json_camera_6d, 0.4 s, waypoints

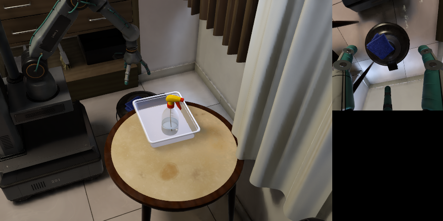R -175 -199 1844, -1 72 69, 40 -63 67, 142, tips 0 -82 147, 71 41 147, -70 41 147. Camera 1666, 2 -72 -69
{"arm": {"position": [-0.175, -0.199, 1.844], "rotation": [-0.918, -0.279, 0.282, 0.396, -0.631, 0.667], "gripper": 0.142, "thumb": [0.000, -0.082, 0.147], "index": [0.071, 0.041, 0.147], "middle": [-0.070, 0.041, 0.147]}}

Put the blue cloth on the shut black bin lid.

{"arm": {"position": [-0.179, -0.212, 1.831], "rotation": [-0.918, -0.282, 0.280, 0.397, -0.627, 0.670], "gripper": 0.142, "thumb": [0.000, -0.082, 0.147], "index": [0.071, 0.042, 0.147], "middle": [-0.071, 0.041, 0.146]}}
